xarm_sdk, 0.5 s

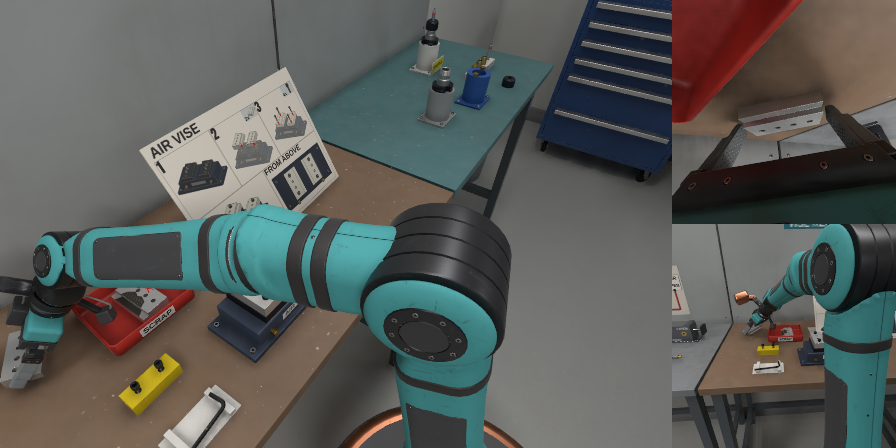R 787 90 884, 48 43 -77, -67 74 0, 110. Camera 165 256 1525, 25 -69 -68, -94 -34 0
arm.set_servo_cartesian([787.1, 90.0, 884.2, -180.0, 40.0, -137.9])
arm.set_gripper_position(849)

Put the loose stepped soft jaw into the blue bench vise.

arm.set_servo_cartesian([789.3, 91.8, 877.8, -180.0, 40.0, -137.9])
